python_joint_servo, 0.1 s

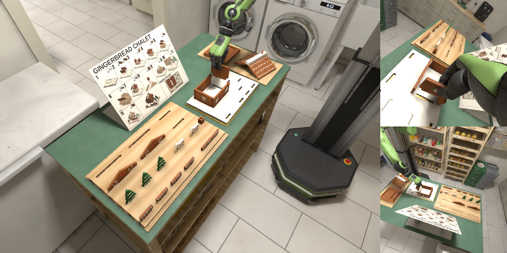R joints -55 109 71 20 110, 452 -583 149, -5 3 -100, 100 0 -5, 3, tips 14 35 125, 23 52 125, 7 55 125, -10 44 56. Torso joints 807. Base. Camera 1231 -123 836, -48 -40 -78, -63 78 -1
arm.servo_j([-0.963, 1.901, 1.244, 0.351, 1.918])
arm.gripper.move(0.003)
arm.move_thumb(0.014, 0.035, 0.125)
arm.move_index(0.023, 0.052, 0.125)
arm.move_middle(0.007, 0.055, 0.125)
arm.move_ring(-0.010, 0.044, 0.056)
torso.move(0.807)
base.move(0.000, 0.000, 0.000)

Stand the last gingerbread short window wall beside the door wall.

arm.servo_j([-0.964, 1.900, 1.248, 0.344, 1.921])
arm.gripper.move(0.000)
arm.move_thumb(0.017, 0.045, 0.122)
arm.move_index(0.022, 0.045, 0.123)
arm.move_middle(0.006, 0.051, 0.124)
